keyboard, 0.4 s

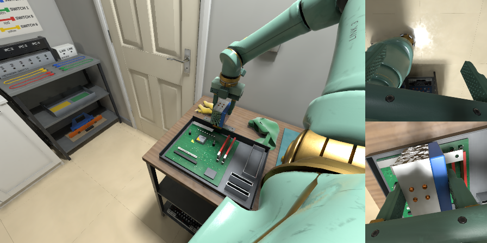R 164 394 500, 0 100 0, 84 0 -54, 56. L -488 348 -322, 0 100 0, -69 -1 73, 110. Base. Head -43 43. Camera 566, 0 68 73, 100 0 0

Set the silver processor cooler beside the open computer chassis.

R> d51 w22 x10
